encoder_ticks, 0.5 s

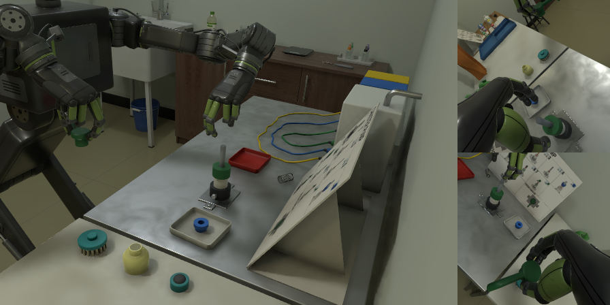R joints 69 75 -42 144 -99 88 -129, 341 -232 224, -1 0 -100, 97 26 -1, 31, tips 16 23 124, 24 67 125, 6 69 125, -10 43 56, -22 42 51. L joints 83 19 -66 67 105 -85 -53, 530 26 191, 0 0 -100, 17 99 0, 60, tips 15 -9 124, 24 -84 126, 7 -84 125, -10 -40 66, -21 -39 59. Torso joints 374. Base. Camera 910 -747 563, -37 81 -46, 89 45 7
2834,2901,1572,3685,917,3046,575,31,16,23,124,24,67,125,6,69,125,-10,43,56,-22,42,51,2996,2269,1299,2806,3244,1078,1450,60,15,-9,124,24,-84,126,7,-84,125,-10,-40,66,-21,-39,59,374,0,0,2048

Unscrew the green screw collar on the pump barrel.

2835,2900,1571,3686,918,3047,576,16,17,41,120,22,58,123,6,61,122,-10,43,56,-22,42,51,2968,2162,1290,2614,3240,1011,1198,60,15,-9,124,24,-84,126,7,-85,125,-10,-40,66,-21,-39,59,375,0,0,2048
